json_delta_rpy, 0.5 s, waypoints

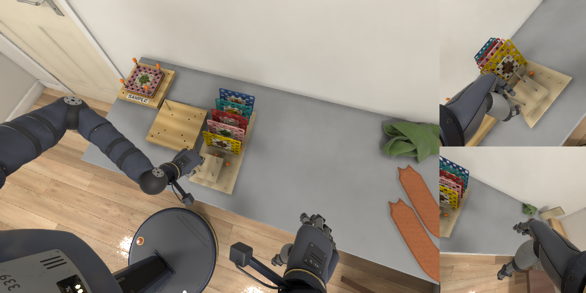R 431 -264 307, 0 0 -100, 100 0 0, 96, tips 15 -12 123, 21 106 124, 4 106 125, -13 107 122, -28 104 102. L 428 72 86, 8 1 -100, -100 -6 -8, 12, tips 15 -28 124, 15 -66 125, 7 -44 74, -10 -40 66, -21 -39 60. Base. Camera 368 -139 794, 23 27 -93, 67 -74 -5

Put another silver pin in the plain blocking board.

{"right": {"position": {"x": 0.3, "y": 0.1, "z": 0.0}}, "left": {"position": {"x": 0.0, "y": -0.1, "z": 0.2}, "grip": 0.00, "thumb": {"thumb_x": 0.1, "thumb_y": -8.7, "thumb_z": 0.0}, "index": {"index_x": 0.1, "index_y": 7.0, "index_z": 0.1}, "middle": {"middle_x": -0.1, "middle_y": -0.1, "middle_z": -0.3}, "ring": {"ring_x": 0.0, "ring_y": 0.1, "ring_z": -0.1}, "little": {"little_x": -0.5, "little_y": -0.1, "little_z": -0.8}}, "base": {"forward": 0.1, "left": 0.0, "turn_left": 0.0}}
